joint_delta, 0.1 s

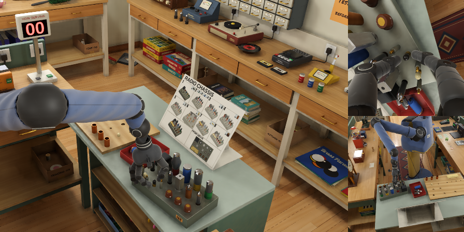R joints 50 139 -77 121 -53 6 -22, 158 -876 81, 9 -22 -97, -21 95 -23, 46, tips 0 -22 177, 15 21 178, -15 72 178. Torso joints 606. Base. Camera -1025 -982 1127, 85 3 -53, 8 -99 6

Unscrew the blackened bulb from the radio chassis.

R500500499499500500499496t500506500i500495500m500500500 B500500500
